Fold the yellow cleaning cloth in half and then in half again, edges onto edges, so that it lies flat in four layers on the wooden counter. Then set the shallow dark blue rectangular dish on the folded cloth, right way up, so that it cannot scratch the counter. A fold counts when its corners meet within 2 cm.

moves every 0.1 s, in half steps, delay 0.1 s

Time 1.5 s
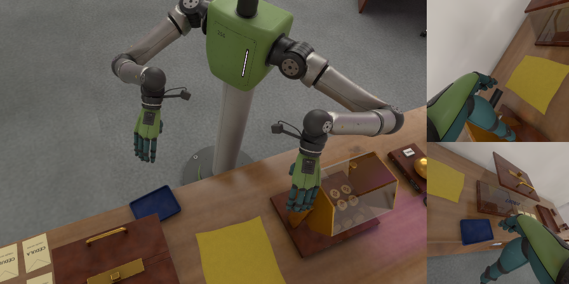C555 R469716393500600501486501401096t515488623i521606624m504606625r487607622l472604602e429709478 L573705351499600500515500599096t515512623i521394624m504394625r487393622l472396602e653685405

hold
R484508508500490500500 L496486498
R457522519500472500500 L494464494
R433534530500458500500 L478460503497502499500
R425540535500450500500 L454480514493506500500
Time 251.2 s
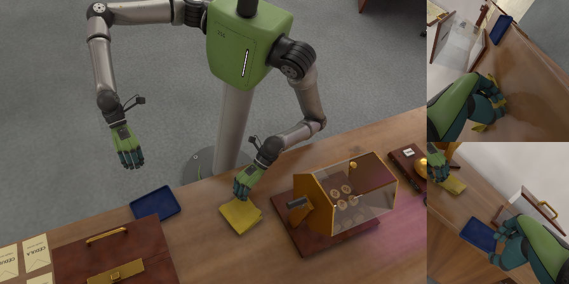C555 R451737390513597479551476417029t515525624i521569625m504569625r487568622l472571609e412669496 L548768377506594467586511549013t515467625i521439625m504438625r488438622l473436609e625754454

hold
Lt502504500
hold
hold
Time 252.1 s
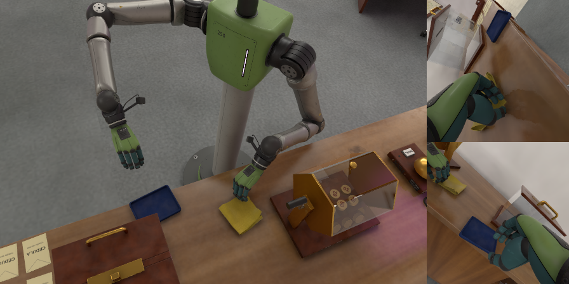C555 R451737390513597479551476417029t515525624i521569625m504569625r487568622l472571609e412669496 L548769377509595469586509550009t515466624i521441626m504442626r488441622l473439609e626754455

L507508503500502500500t501484495i500509497m500504498r500505500l500505500
Lt503471487i499517493m500509496r500505500l500505500
Lt504468483i499519491m500510495
Lt504480489i499514494m500506497r500502500
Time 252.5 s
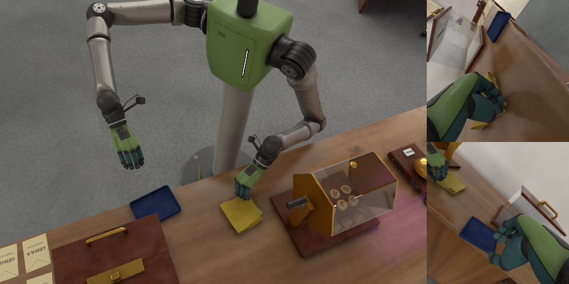C555 R451737390513597479551476417029t515525624i521569625m504569625r487568622l472571609e412669496 L549769378508594468586510549000t515453620i520446624m504448623r487447622l472445610e627753455

Lt501512504i501497501m500496502r500499500l500500499
Lt501511504m500495502r500496500l500496500
Lt501509504i501498501m500496502r500495500l500495500
L500500500500500500500i501498502
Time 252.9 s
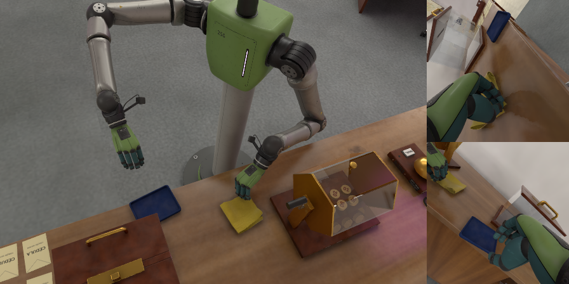C555 R451737390513597479551476417029t515525624i521569625m504569625r487568622l472571609e412669496 L549769378508594468586510549001t515461623i520445624m504445625r488446622l473444609e627753455

Li502498502
Li502498501
hold
Li501497501
Li500497501
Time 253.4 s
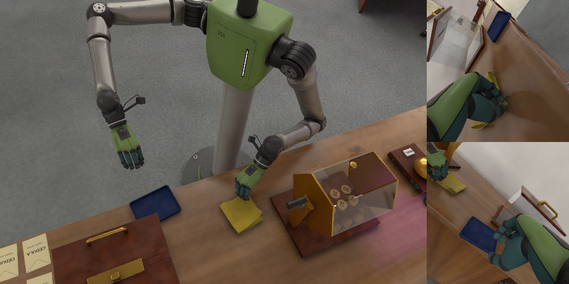C555 R451737390513597479551476417029t515525624i521569625m504569625r487568622l472571609e412669496 L549769378508594468586510550003t515463624i522445625m504444625r487443622l473441609e627753455

L500498500
L500490500
L502484496i500498500
L504482492i499501499
L504486492
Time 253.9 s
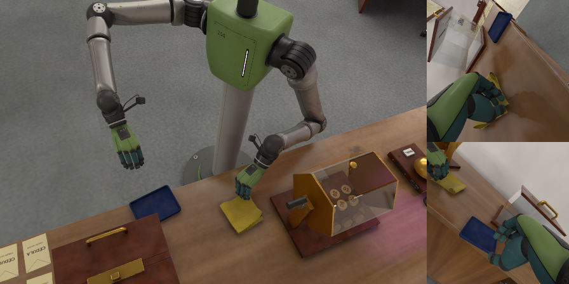C555 R451737390513597479551476417029t515525624i521569625m504569625r487568622l472571609e412669497 L550766377508594468586510549005t515463624i522442626m504444625r487443622l473441609e627753453

hold
hold
Lt500501500i500499500m500499500r500499500l500499500
L498502501502506499500t500503500i500497500m500496500r500496500l500496500
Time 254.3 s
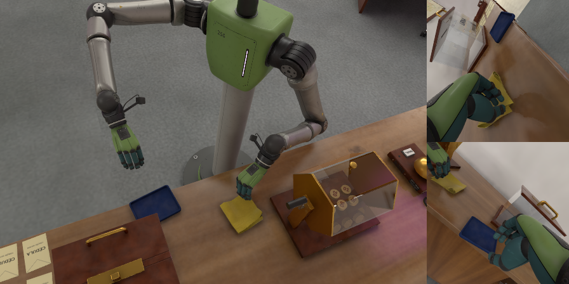C555 R451737390513597479551476417029t515525624i521569625m504569625r487568622l472571609e412669496 L550765376508594468586510549004t515463624i521443625m504444625r487443622l473441609e627753452

L497506502502514496500
L499508503503518493500r500498500
L499508503506520494500t500501500
L499510503504514495500
